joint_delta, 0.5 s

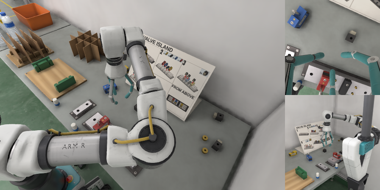R joints 95 51 -79 107 -86 101 -26, 478 -181 128, -1 0 -100, -14 -99 0, 50, tips 0 -31 200, 28 16 200, -27 16 199. Torso joints 303. Base. Camera 173 -570 696, 51 42 -75, 65 -76 2

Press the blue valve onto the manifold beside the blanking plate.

R512343478382489486587499t500500500i499500500m500500500 B500500500
